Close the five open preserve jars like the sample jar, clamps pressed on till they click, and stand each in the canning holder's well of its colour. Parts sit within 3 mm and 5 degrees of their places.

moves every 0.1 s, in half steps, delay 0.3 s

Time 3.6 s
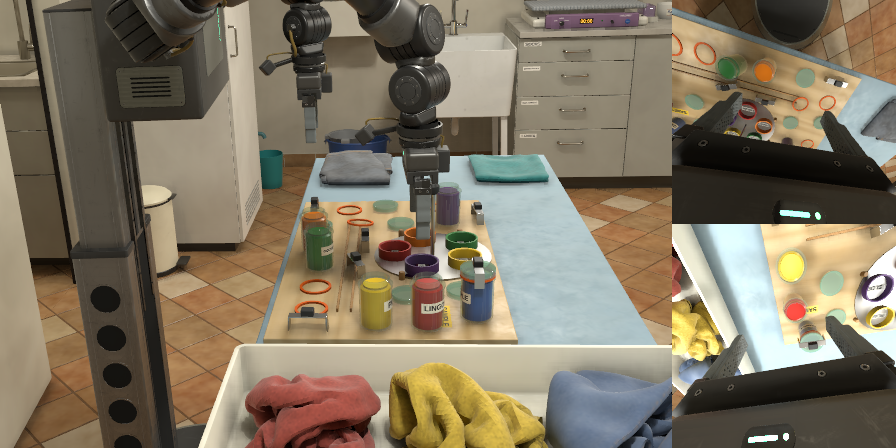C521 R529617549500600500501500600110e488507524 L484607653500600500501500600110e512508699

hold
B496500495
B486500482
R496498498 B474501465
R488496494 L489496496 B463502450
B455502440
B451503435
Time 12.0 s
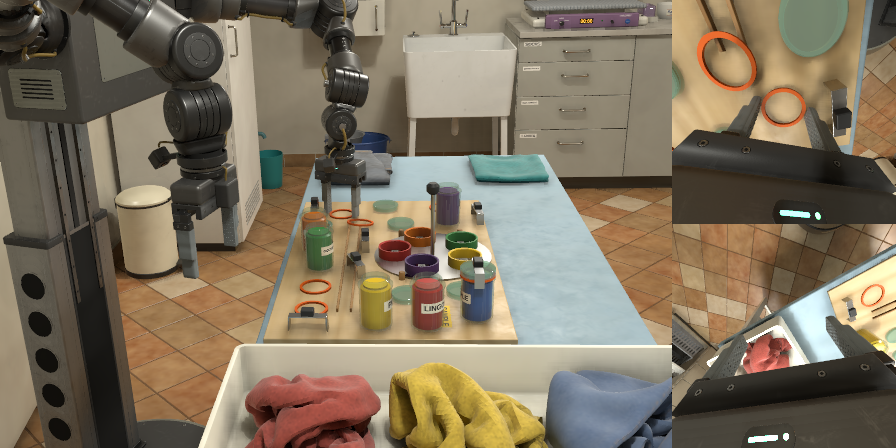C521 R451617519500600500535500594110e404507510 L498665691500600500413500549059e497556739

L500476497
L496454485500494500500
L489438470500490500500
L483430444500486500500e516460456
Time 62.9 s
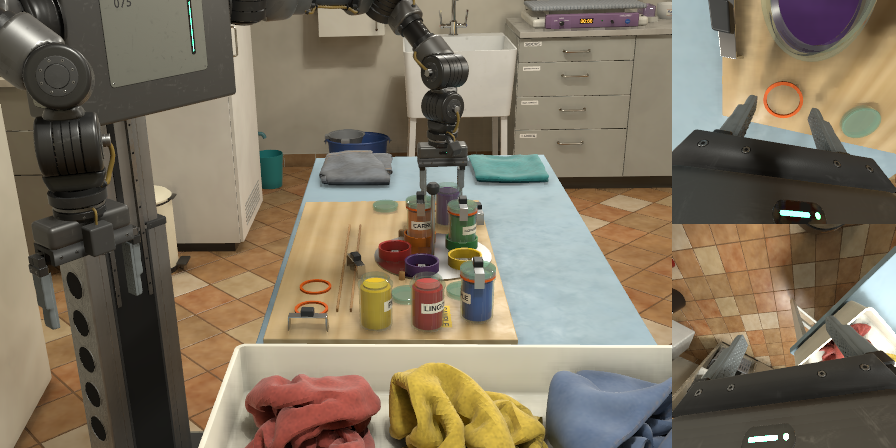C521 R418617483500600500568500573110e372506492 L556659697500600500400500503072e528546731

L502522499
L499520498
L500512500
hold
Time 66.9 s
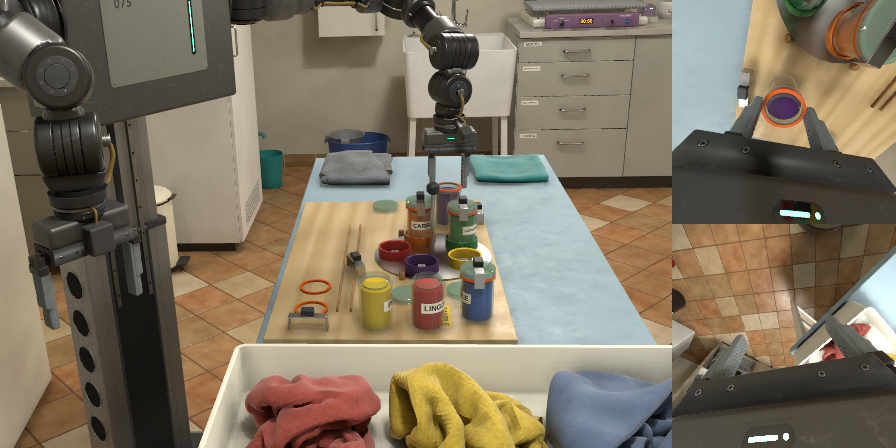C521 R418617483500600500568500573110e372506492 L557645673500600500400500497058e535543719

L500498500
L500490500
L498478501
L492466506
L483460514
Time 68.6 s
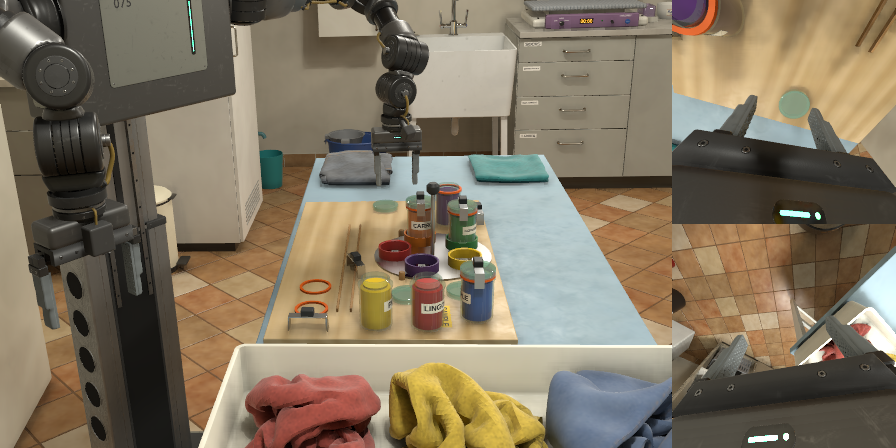C521 R418617483500600500568500573110e372506492 L528650696500600500400500498072e518543743

hold
hold
L500500500
hold
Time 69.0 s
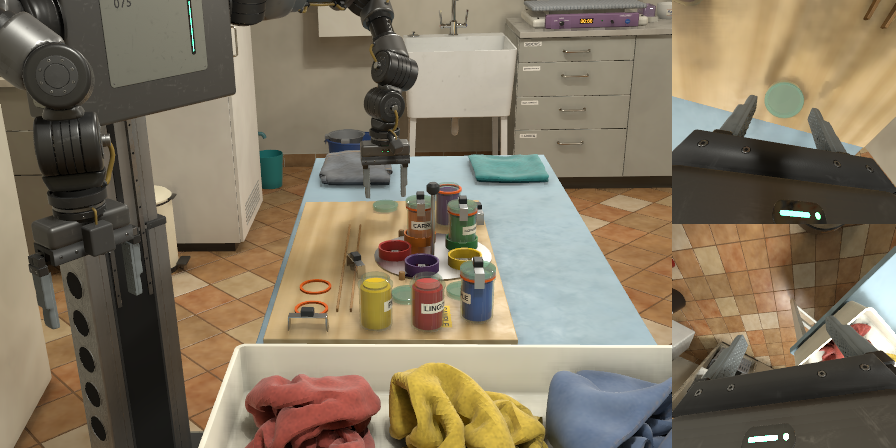C521 R418617483500600500568500573110e372506492 L524658700500600500400500497072e518544743

hold
L500508500
L500516500
L500522500
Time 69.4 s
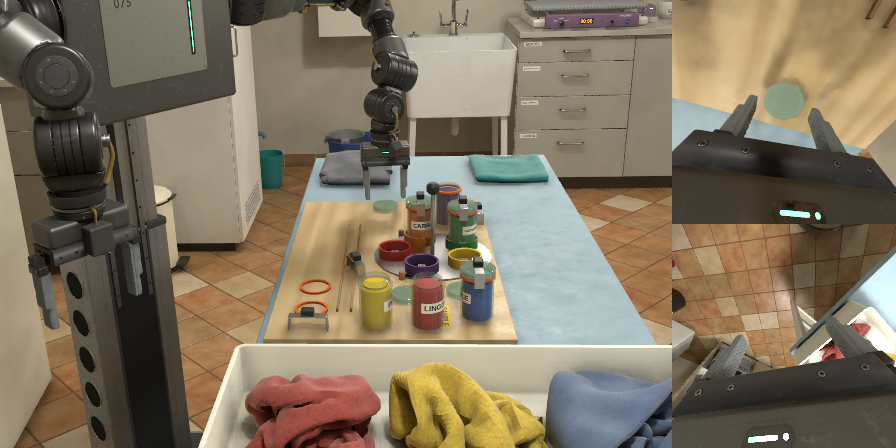C521 R418617483500600500568500573110e372506492 L524659700500600500400500497072e518544743

L500522500
L499518498
L500512500
L500506500
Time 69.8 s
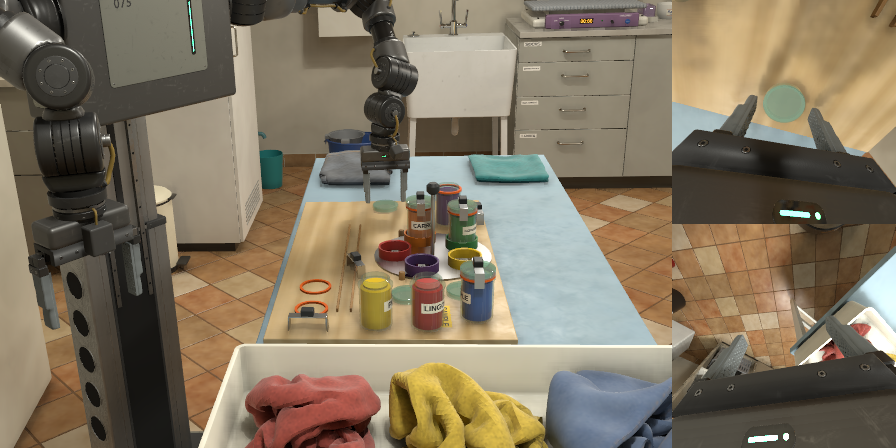C521 R418617483500600500568500573110e372506492 L524662700500600500400500498072e519545741

hold
hold
L500500500500500500480
hold
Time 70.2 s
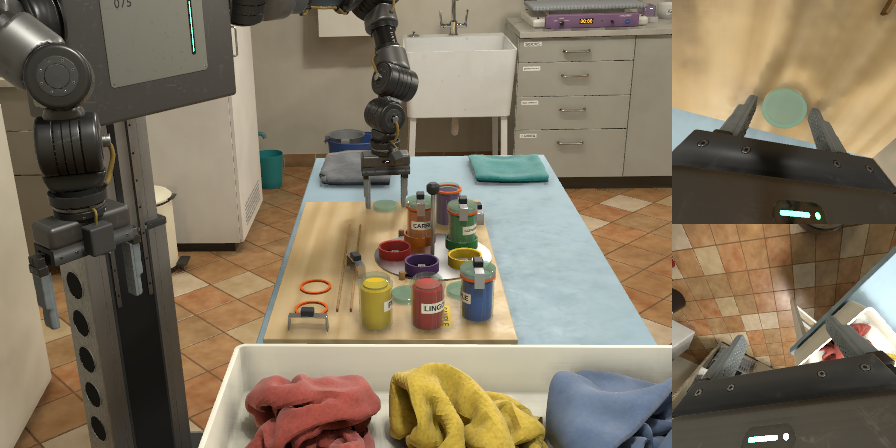C521 R418617483500600500568500573110e372506492 L524664700500600500400500497072e521546740

hold
hold
L500496500
L500488500
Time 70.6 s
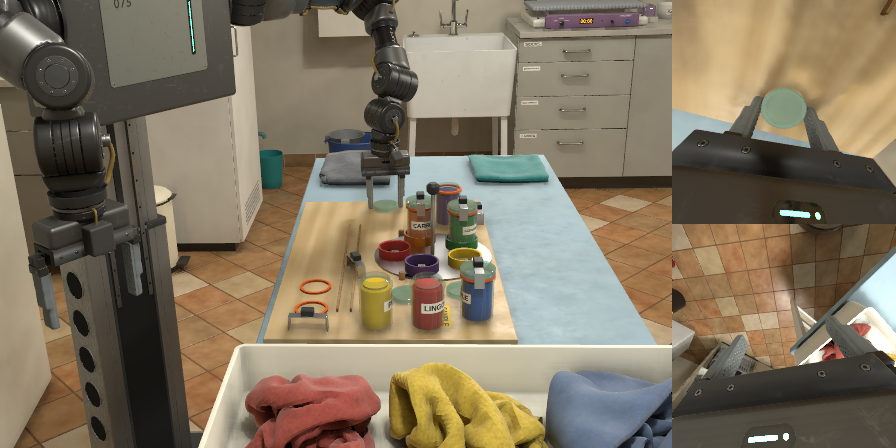C521 R418617483500600500568500573110e372506492 L524665700500600500400500497059e521546740

L500474497500500500490
L508448491
L520426484
L541418468
L561420451
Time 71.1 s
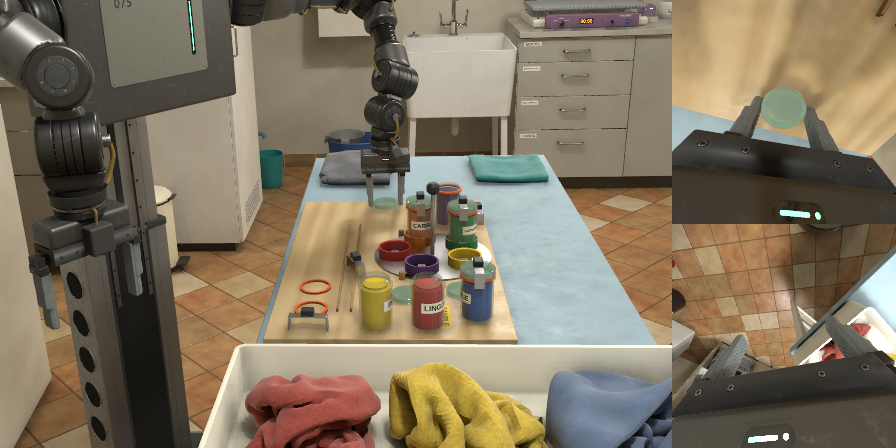C521 R418617483500600500568500573110e372506492 L524662700500600500400500498058e520545741

L577434439
L584446433500498500500
L586460428
L583470431
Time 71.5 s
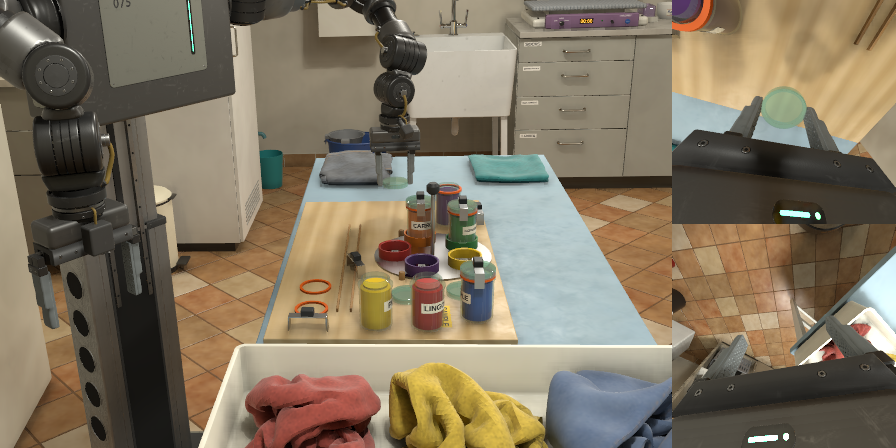C521 R418617483500600500568500573110e372506492 L531647694500600499400500498058e518543743

L575482437502500499500
L562496450
L541508468
L520516484
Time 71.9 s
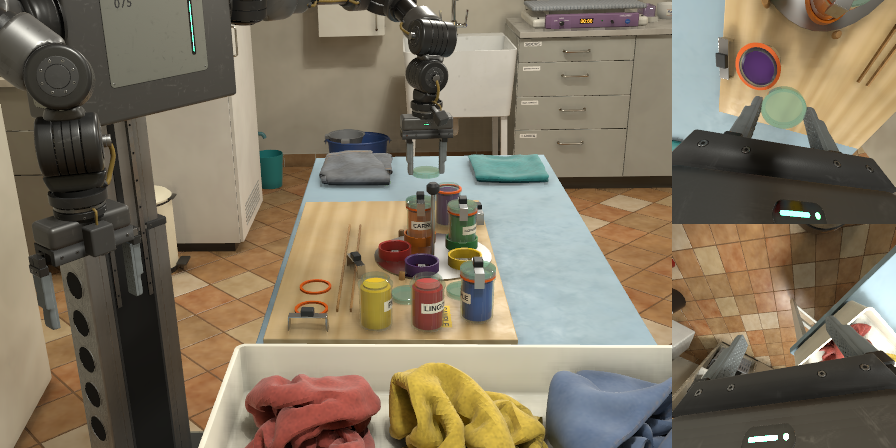C521 R418617483500600500568500573110e372506492 L548638680500600499400500497058e528543732

L506512495
hold
hold
hold
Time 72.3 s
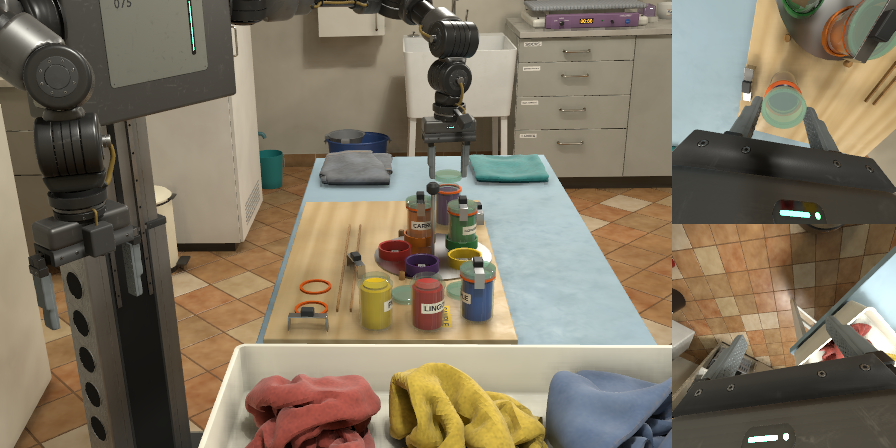C521 R418617483500600500568500573110e372506492 L557639673500600500400500497058e533544722

hold
L500504500
L498510501
L498516501
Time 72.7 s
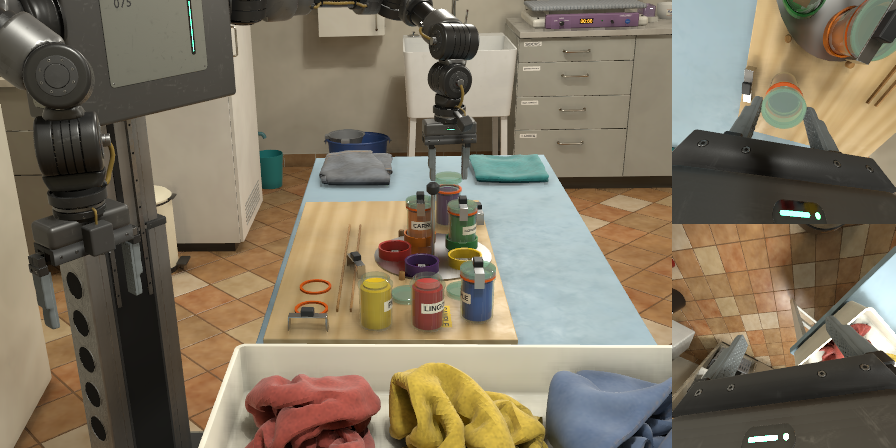C521 R418617483500600500568500573110e372506492 L557640673500600500400500497058e533544722

L498518501
L500516500
L500510500500500500514
L498506501
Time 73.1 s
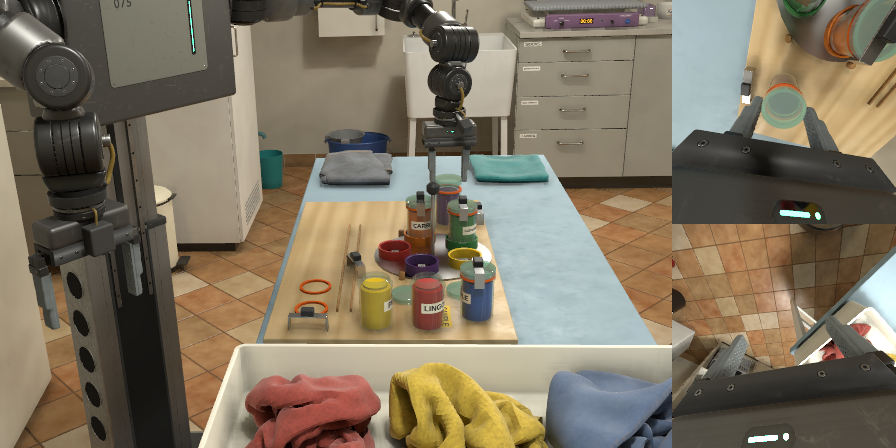C521 R418617483500600500568500573110e372506492 L557641673500600500400500497058e534545722

hold
hold
L500498500
L500490500
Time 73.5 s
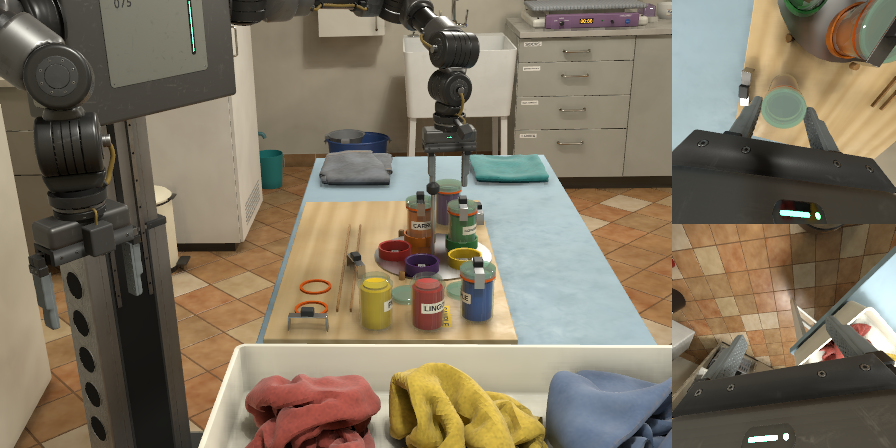C521 R418617483500600500568500573110e372506492 L557644673500600500400500497065e534546721

L503480500
L510468503
L521462504
L545470508
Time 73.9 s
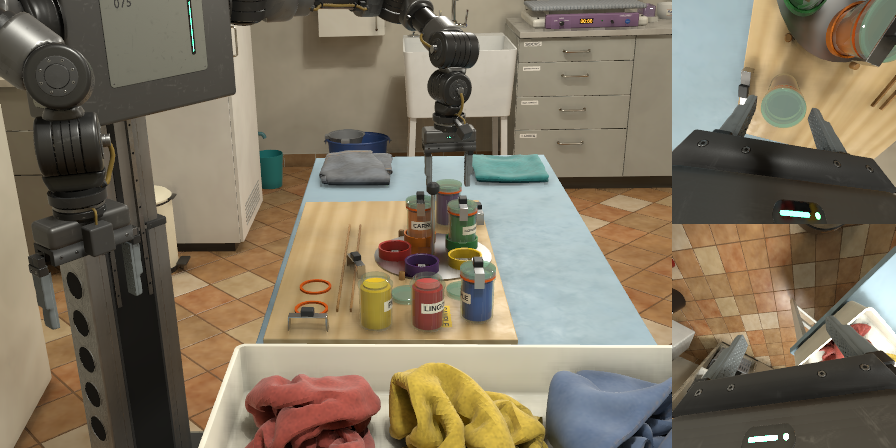C521 R418617483500600500568500573110e372506492 L557643673500600500400500497072e534546721

L563486511500500500460e512490480
L570502513500502500460
L564516513500502500460
L543536509500500500461
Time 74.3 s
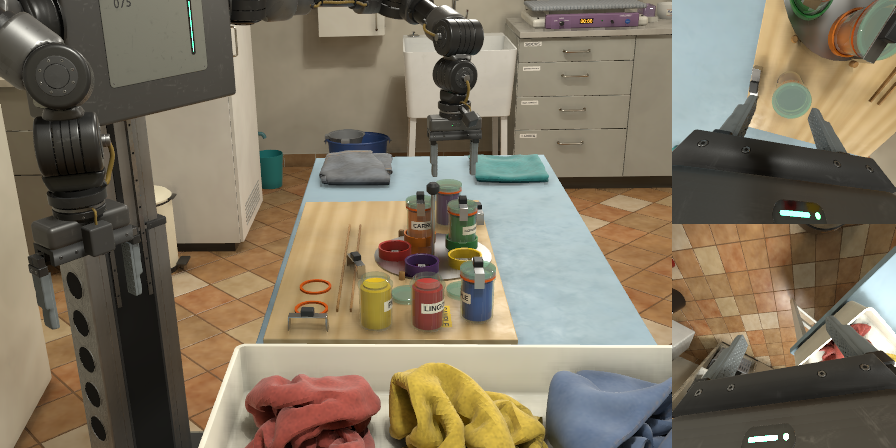C521 R418617483500600500568500573110e372506492 L561637674500600500400500497072e534544722

L522550505
L505558503
L501556502
L500542500
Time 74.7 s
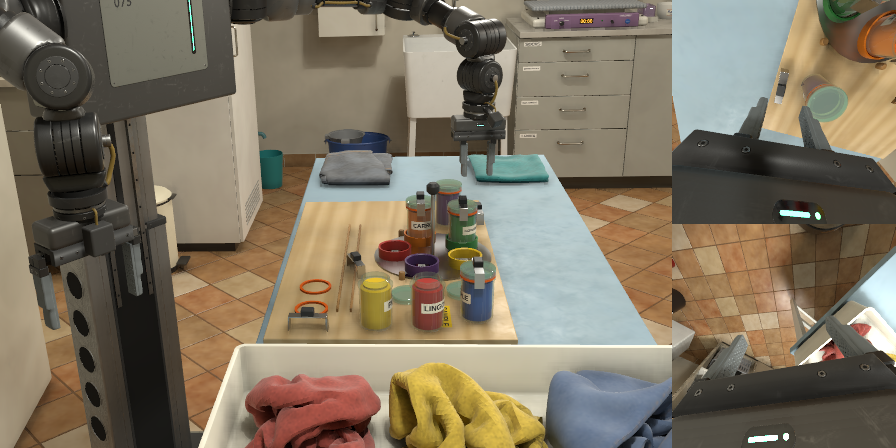C521 R418617483500600500568500573110e372506492 L574640676500600500400500497038e536544716

L500528500
L500514500
hold
hold
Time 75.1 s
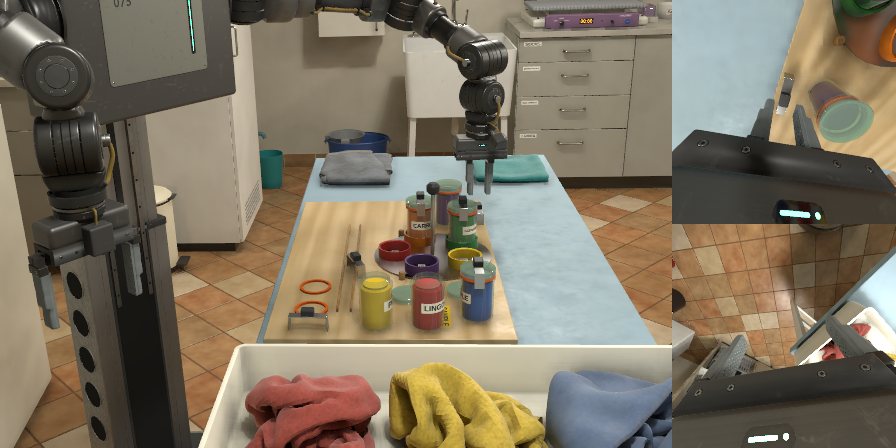C521 R418617483500600500568500573110e372506492 L574651676500600500400500497028e537549713

hold
L498508501500502500500
L497516502
L497524502
L498526501
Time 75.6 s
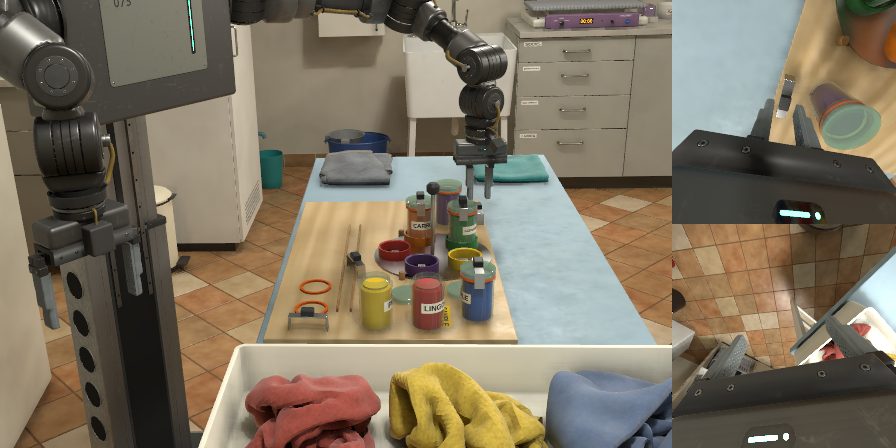C521 R418617483500600500568500573110e372506492 L574652676500600500400500497028e538550712

L499520498
L498512501
L500506500
hold
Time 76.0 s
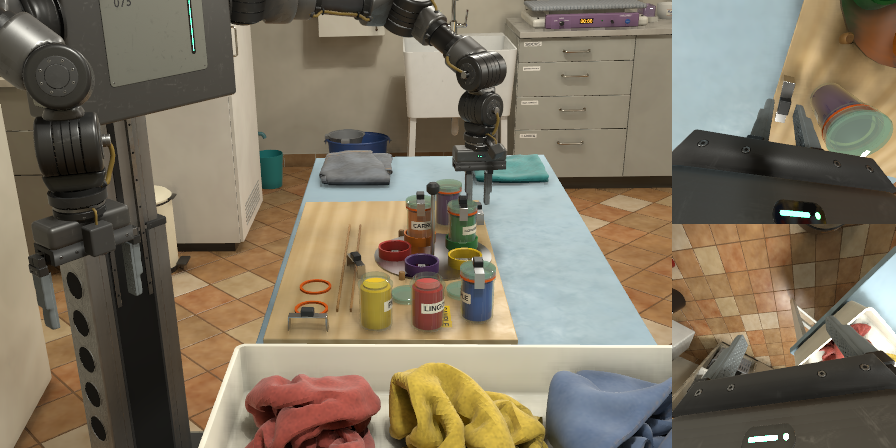C521 R418617483500600500568500573110e372506492 L574657677500600500400500498028e538552711

hold
L499498498500500500479
hold
hold
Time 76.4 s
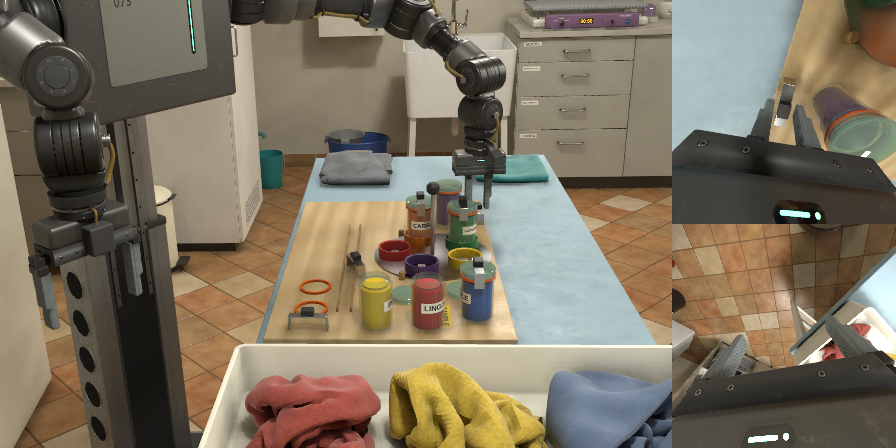C521 R418617483500600500568500573110e372506492 L574659677500600500400500498028e538553711

hold
hold
hold
hold
L500490500
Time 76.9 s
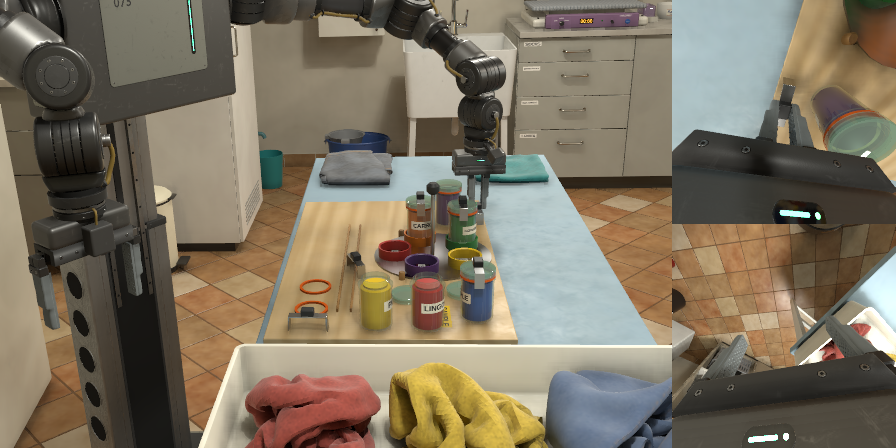C521 R418617483500600500568500573110e372506492 L574658676500600500400500498015e538553711

L500478500
L500456500500502500500
L497438500
L493418498500504500500
L488406497501506502500
L479408496501508502500
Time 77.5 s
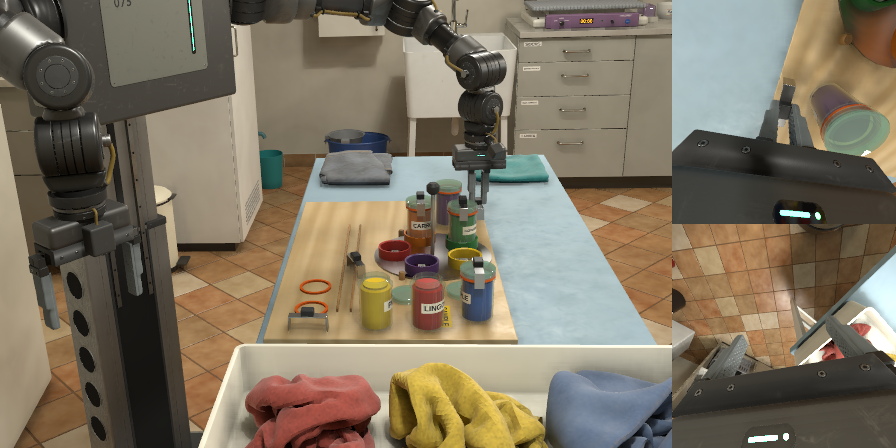C521 R418617483500600500568500573110e372506492 L574654677500600500400500498015e537551712

L471422495501506502500
L458448492501504502500
L450472489500504500500
L446496487500504500500
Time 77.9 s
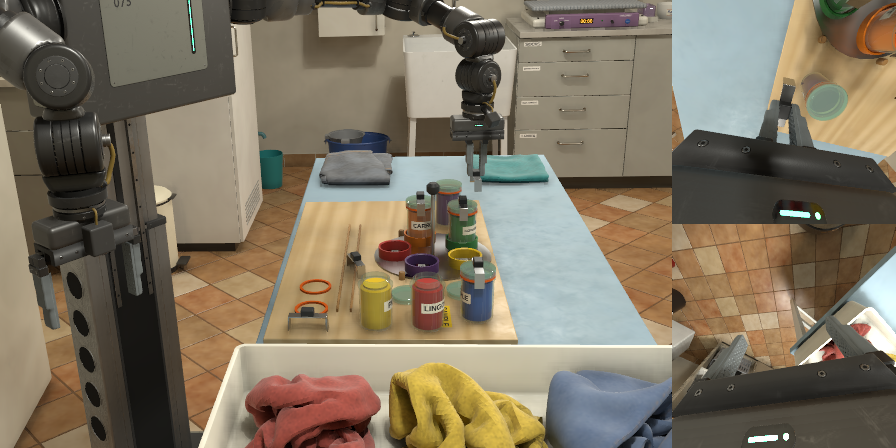C521 R418617483500600500568500573110e372506492 L572637676500600500400500502015e536544718

L448508490
L463512492500502503500
L478512495
L490510497
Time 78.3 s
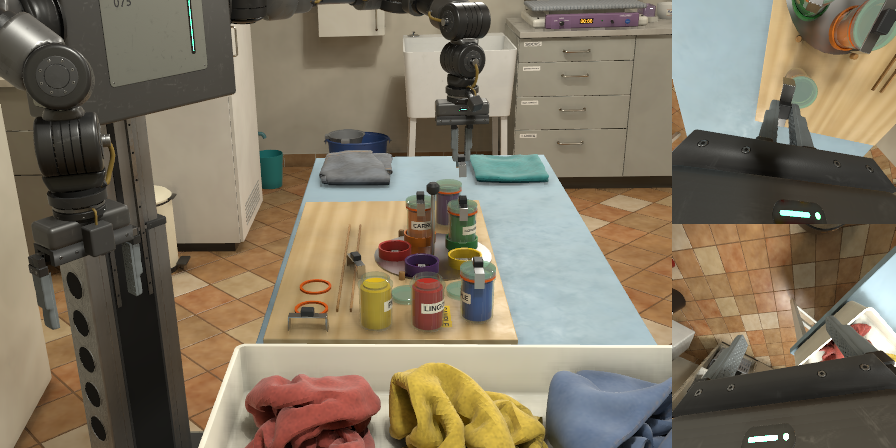C521 R418617483500600500568500573110e372506492 L563630674501600500400501505015e533541723

hold
hold
hold
L500506500
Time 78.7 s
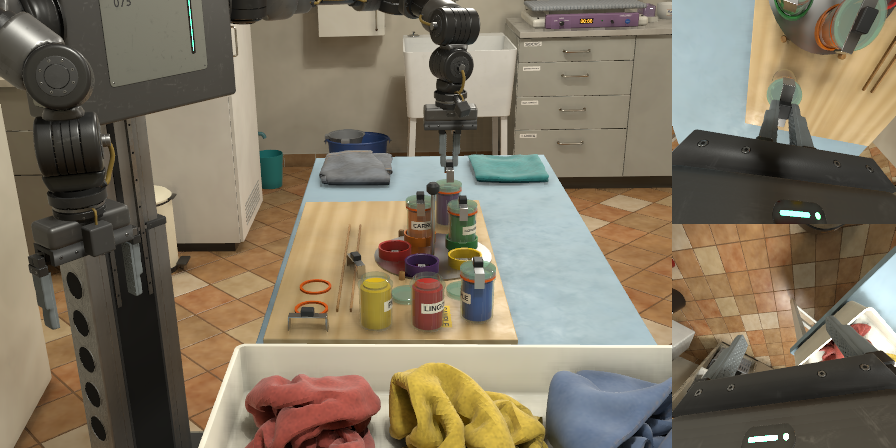C521 R418617483500600500568500573110e372506492 L557632673500600500400500506015e533542723

L500514500
L500522500e503500495
L500524500
L502526499
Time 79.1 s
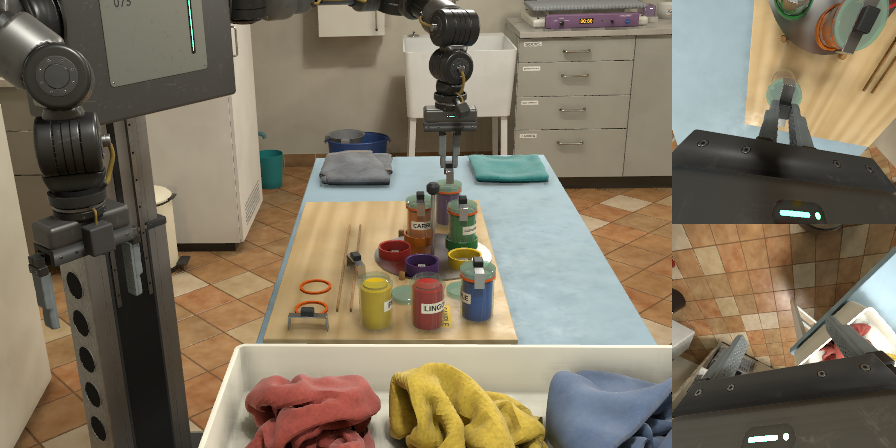C521 R418617483500600500568500573110e372506492 L557633673500600500400500506015e533542723

L500528500
L500524500
L499520498499500498500
L498514501
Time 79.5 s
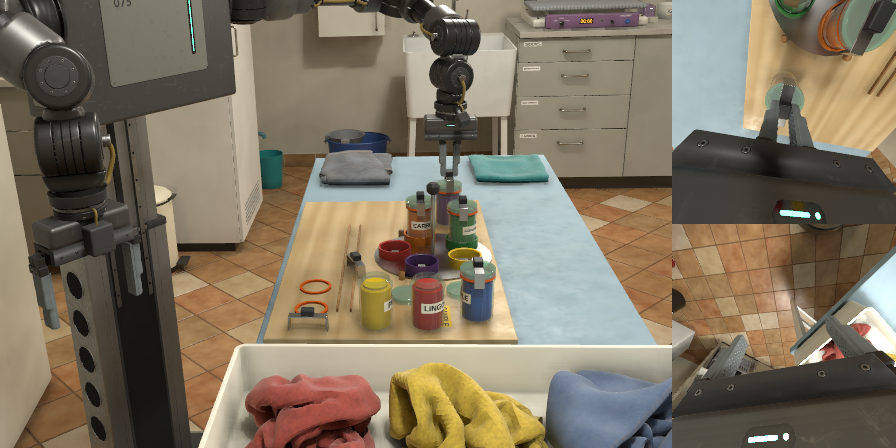C521 R418617483500600500568500573110e372506492 L557638673499600500400499506015e534543722

L500510500
L500512500
hold
hold
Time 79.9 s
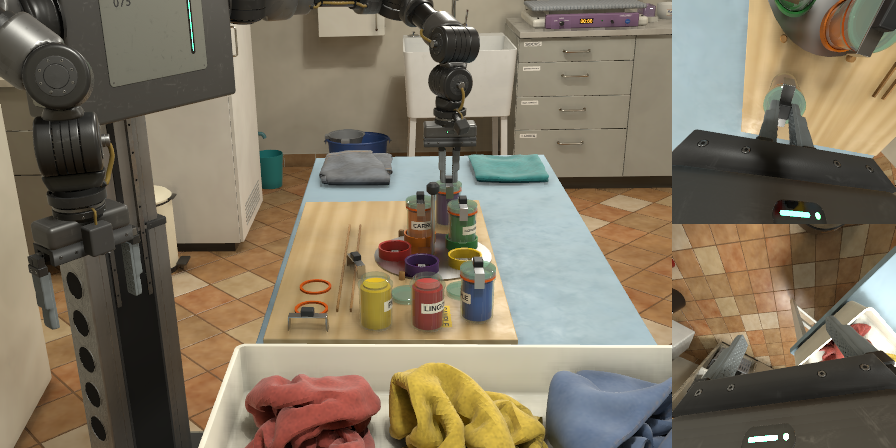C521 R418617483500600500568500573110e372506492 L557641673500600500400500506015e534544721

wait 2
L503498500
L502482499
L502452496
L497420493
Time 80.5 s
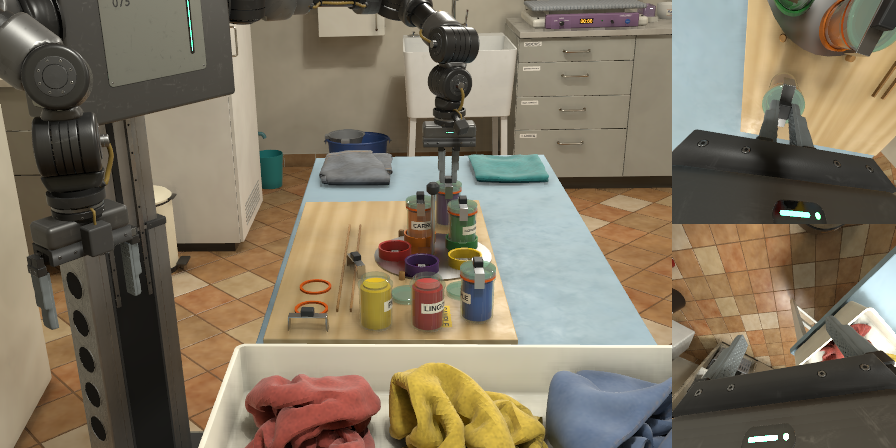C521 R418617483500600500568500573110e372506492 L557641673500600500400500506015e534545721

L489398480
Re500500500 L484388464e507456487
Re500502500 L482392445e517442466
L481406431e521432450
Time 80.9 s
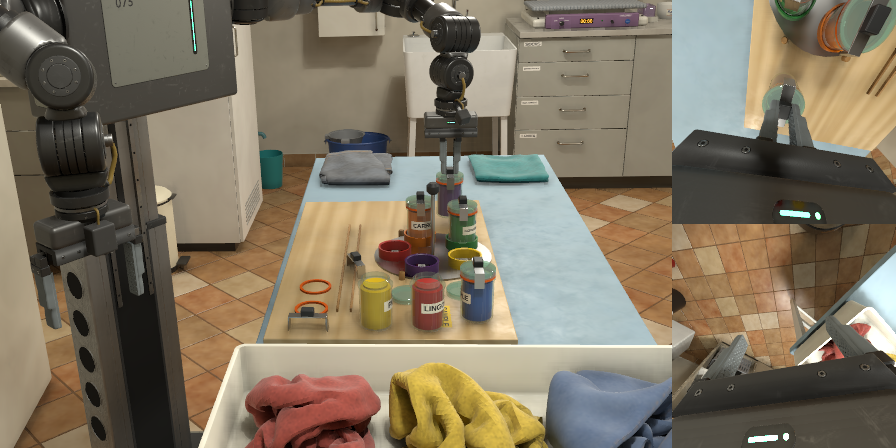C521 R419617483500600500568500573110e372506492 L557633672500600500400500506015e533542723

L475418418e524428434
L470428408500502500500e523422423
L467436401500502500500e518412411
L464446398e512414403
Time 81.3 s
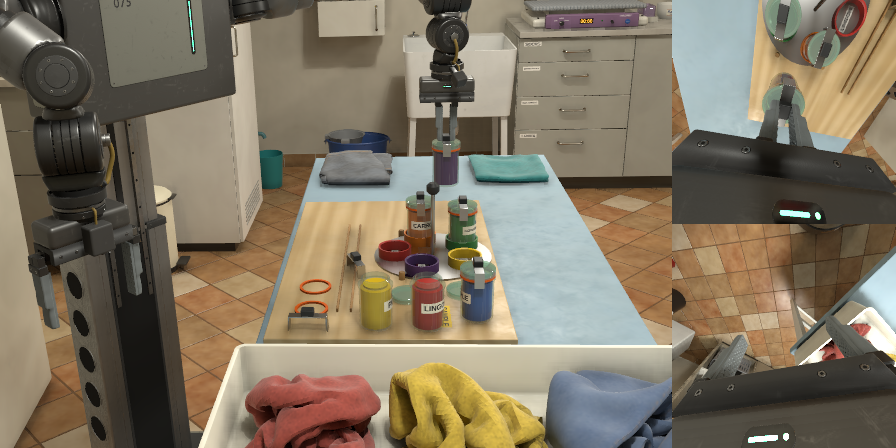C521 R418617483500600500568500573110e372507492 L554613663500600500400500506015e535532718

L464454398e507428400
L463460393
L465474392
L466490394
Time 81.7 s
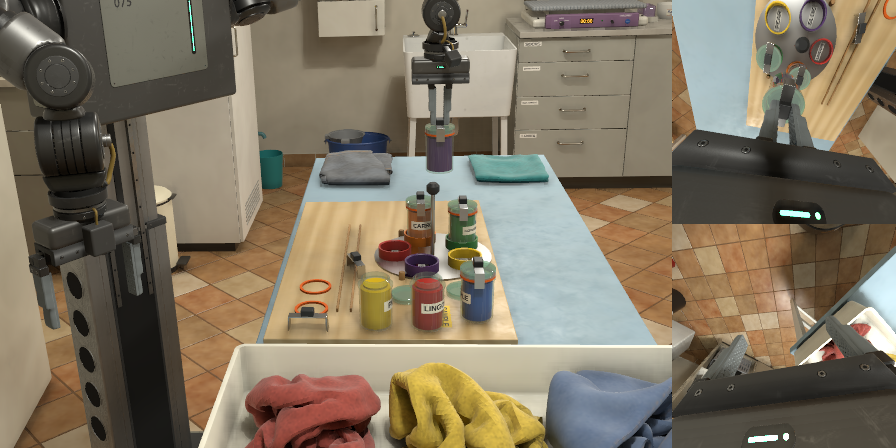C521 R418617483500600500568500573110e372506492 L548600643500600500400500507015e539515701

L471514406
L473540422
L481570444
L487594464
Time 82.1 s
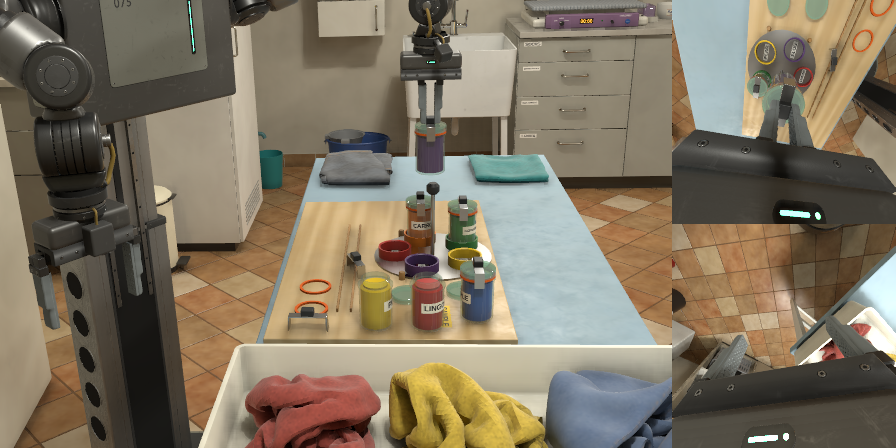C521 R418617483500600500568500573110e372506492 L541595622500600500400500507015e540508680

L495606484
L499608496
L498596501
L498580504
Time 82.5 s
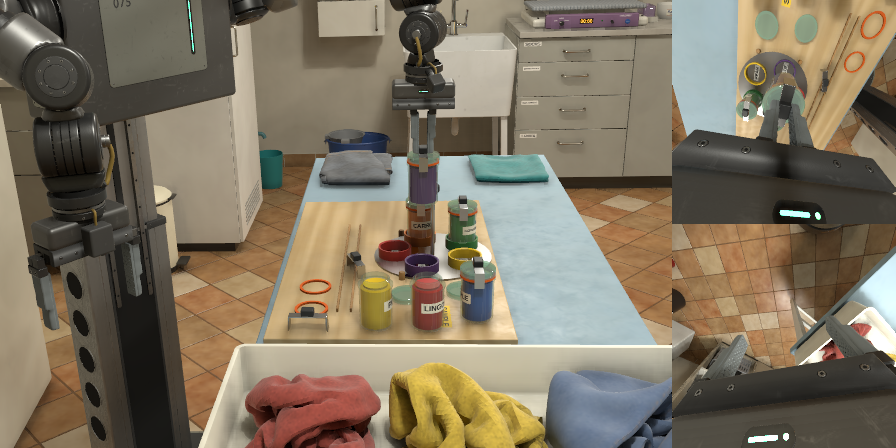C521 R418617483500600500568500573110e372506492 L536608609500600500400500507015e542515665

L500554503
L500532503
L501512502
hold
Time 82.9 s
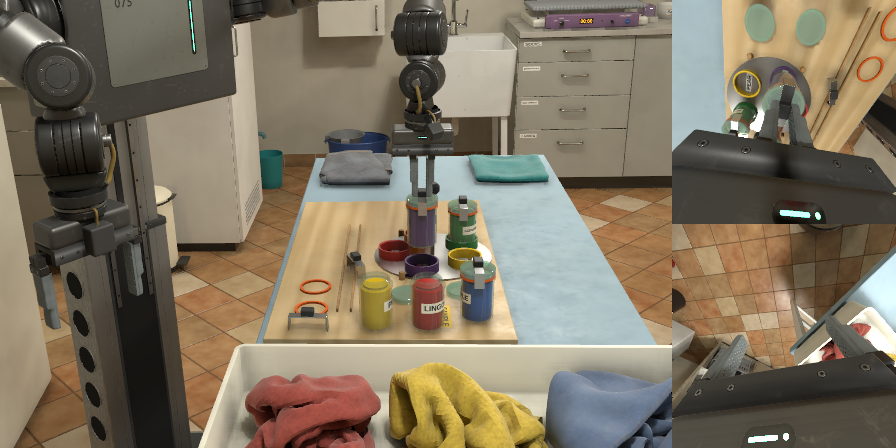C521 R418617483500600500568500573110e372506492 L536628608500600500400500507015e544528661

hold
L498498501
hold
L498502501
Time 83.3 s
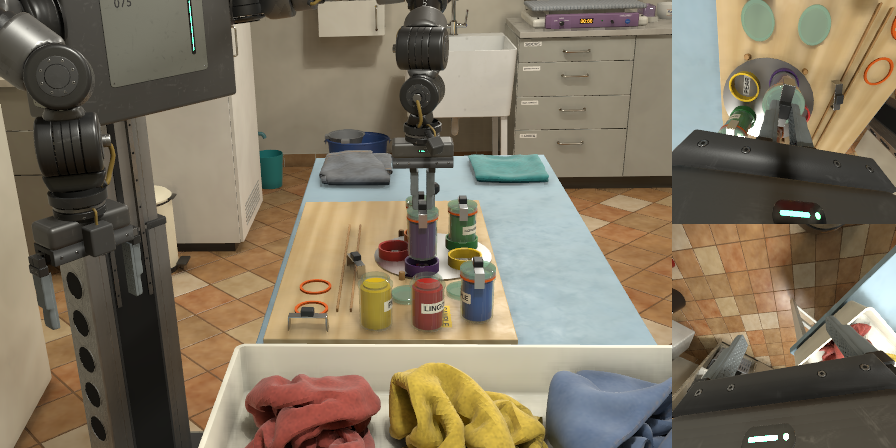C521 R418617483500600500568500573110e372506492 L536632608500600500400500507015e544531660

L498508504
L498514504
L500520503
L500522500
L500522500
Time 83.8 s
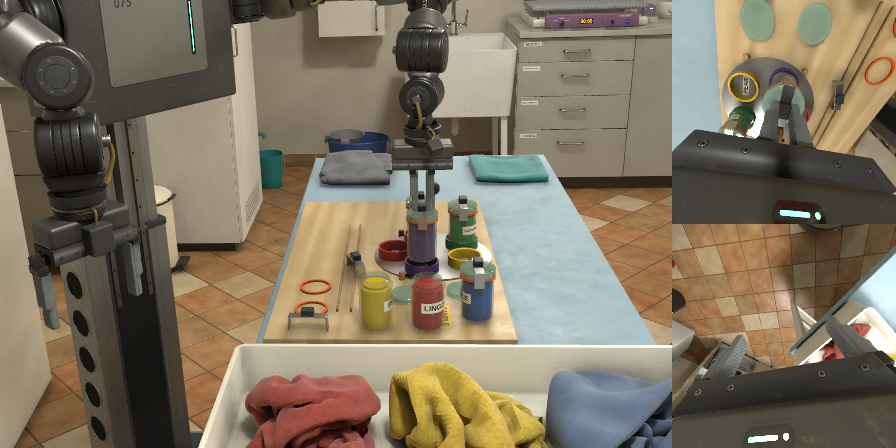C521 R418617483500600500568500573110e372506492 L536634609500600500400500507015e544532660

L500518500
L500512500
L498508501500502500514
hold
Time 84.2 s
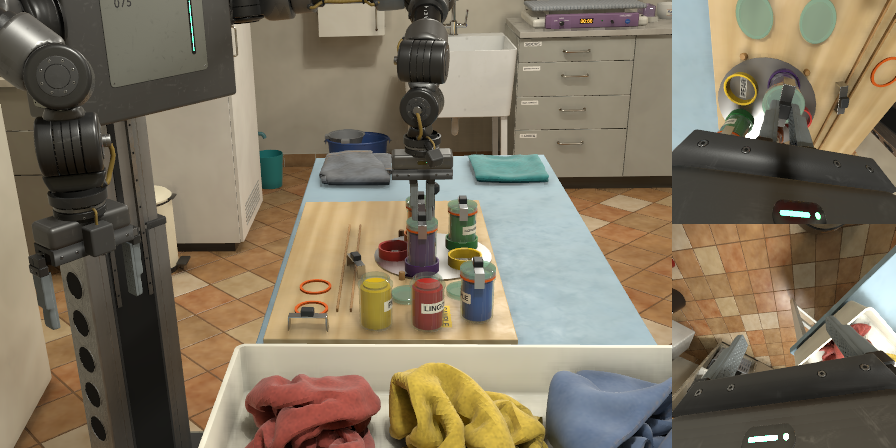C521 R418617483500600500568500573110e372506492 L536639609500600500400500507015e544535660

L498500501
hold
L500494500500500500540
L500482500500500500540
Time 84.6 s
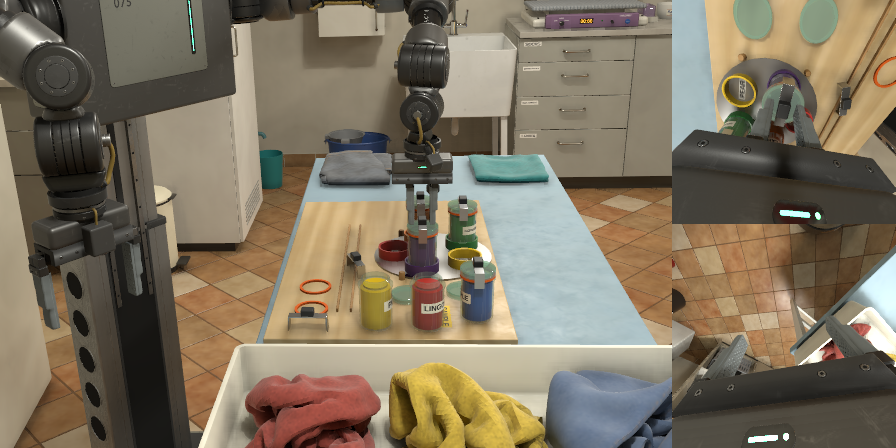C521 R418617483500600500568500573110e372506492 L536640609500600500400500508029e544537659

L495470497500494500529
L483462488500488500500
L462470472500478500500
L435490454500470500500e487494442
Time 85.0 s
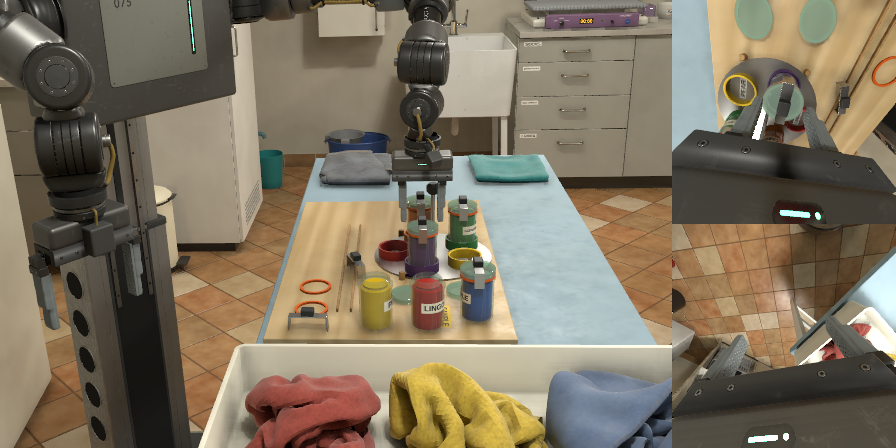C521 R418617483500600500568500573110e372506492 L536638609500600500400500507065e544536660

L417510441500464500500e479510419
L409522434501462502500e476524412
L408530433501460502500
L405534433500458500500
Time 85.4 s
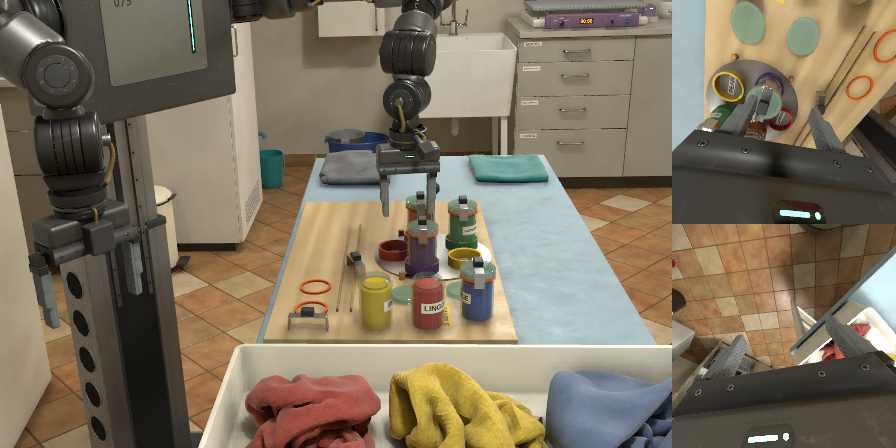C521 R418617483500600500568500573110e372506492 L527634602500600500400500491072e543533655

L403542437500458500500
L408542436499458498500
L412546438499458498500
L414552438500458500500
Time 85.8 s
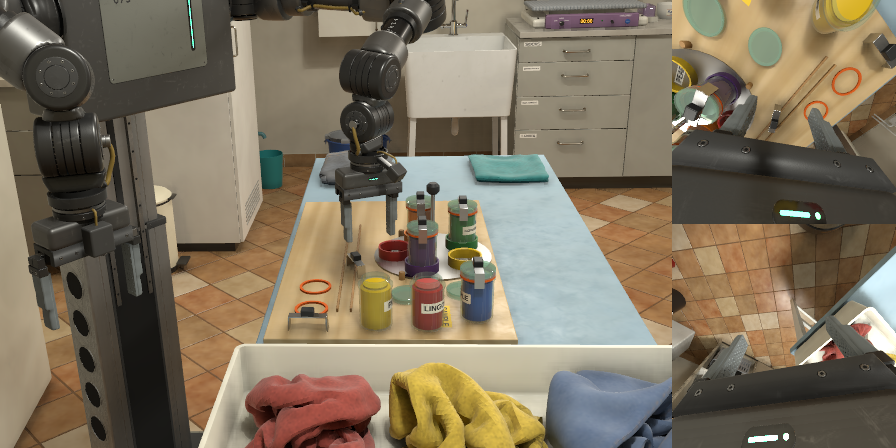C521 R418617483500600500568500573110e372506492 L508640589500600500407500463072e536540636

L426556446500462500500
L441554458498468501500
L460548473497476500500e464540468
L480536488499484498500
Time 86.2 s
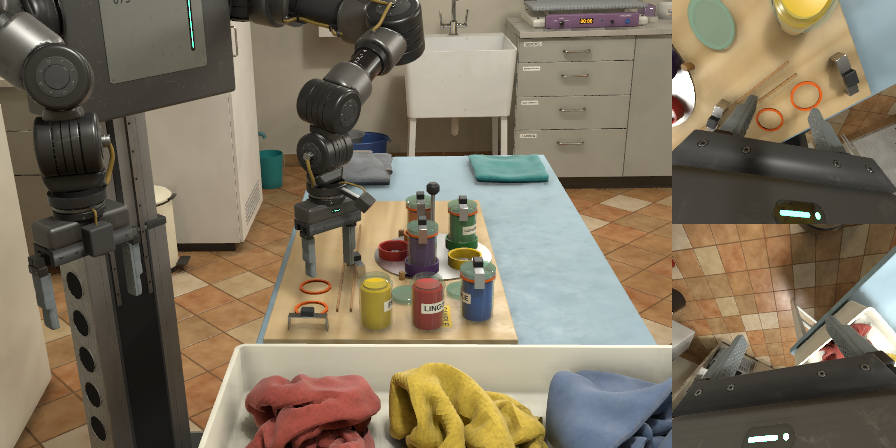C521 R418617483500600500568500573110e372506492 L490650576500600501422501438072e525551619

L493522495500492500500
hold
hold
hold
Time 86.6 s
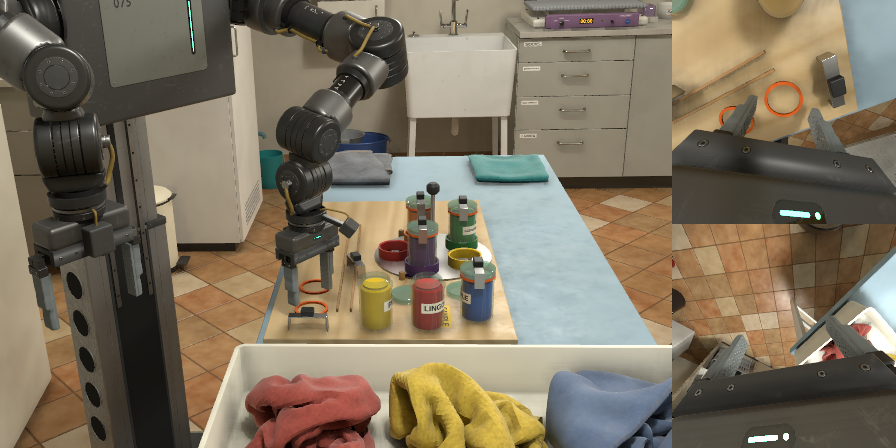C521 R418617483500600500568500574110e372507492 L483659571500600500432501426072e517560612

L501508504
L501516504
L501522504
L501522502
L500518500
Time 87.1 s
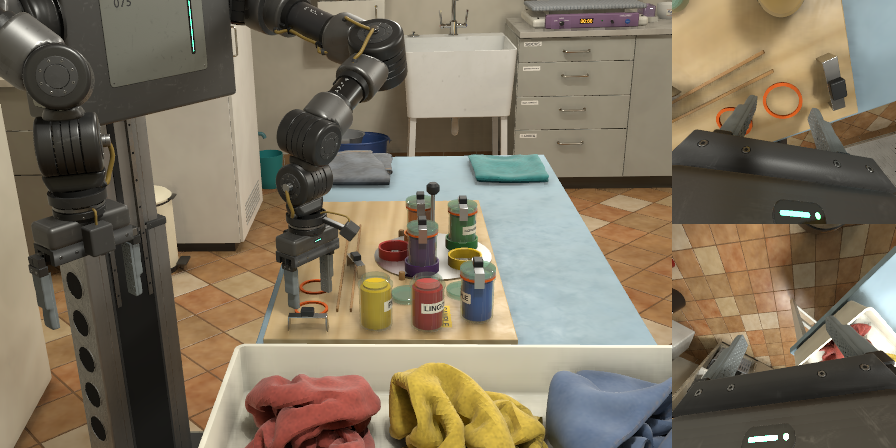C521 R418617483500600500568500573110e372506492 L483660571500600500433500426072e516561612

L499512498
hold
hold
hold
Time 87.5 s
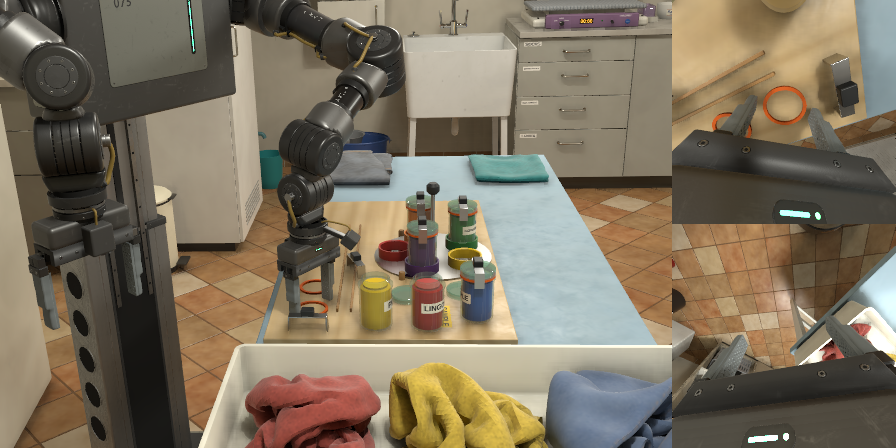C521 R418617483500600500568500573110e372506492 L483664572500600501432500426072e516564612

L501500502500498500481
hold
hold
hold
